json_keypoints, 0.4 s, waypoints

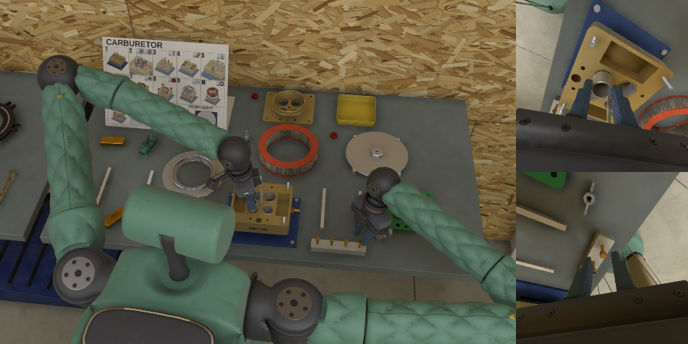R 451 -377 67, -14 15 -98, -72 -69 0, 28. L 474 -57 125, 6 -16 -98, 94 34 0, 29. Base. Camera -575 -334 1512, 63 15 -76, 21 -98 -2
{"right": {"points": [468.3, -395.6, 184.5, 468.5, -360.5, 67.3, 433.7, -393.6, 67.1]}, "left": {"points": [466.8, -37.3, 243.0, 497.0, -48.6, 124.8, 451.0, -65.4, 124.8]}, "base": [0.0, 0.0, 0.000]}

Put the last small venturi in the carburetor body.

{"right": {"points": [467.4, -396.2, 174.4, 467.5, -361.1, 57.2, 432.8, -394.2, 57.0]}, "left": {"points": [468.3, -38.0, 234.2, 484.9, -54.7, 116.1, 465.8, -61.7, 116.2]}, "base": [0.0, 0.1, 0.000]}
